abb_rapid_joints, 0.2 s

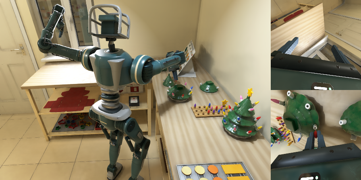R joints 90 22 -110 61 -89 100 -106, 531 -250 109, -26 -40 -88, 52 71 -47, 11. L joints 62 140 -23 101 88 -109 -32, 83 632 538, 5 64 -77, -2 77 64, 110. Torso joints 425. Base. Camera -808 -734 835, 71 49 -51, 54 -84 -5
T_ROB_R: MoveAbsJ [90.5,21.9,-109.9,60.9,-88.9,99.9,-105.8], vmax, fine, tool0;
T_ROB_R: g_MoveTo 11.3;
T_ROB_L: MoveAbsJ [62.3,140.3,-23.3,101.4,87.6,-108.7,-32.3], vmax, fine, tool0;
T_ROB_L: g_MoveTo 110.0;
Set_torso [425.0];
Set_base [0.0,0.0,0.0];

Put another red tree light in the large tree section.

T_ROB_R: MoveAbsJ [89.8,23.4,-110.2,63.3,-89.5,98.4,-104.6], vmax, fine, tool0;
T_ROB_R: g_MoveTo 8.3;
Set_base [-0.1,0.0,0.0];
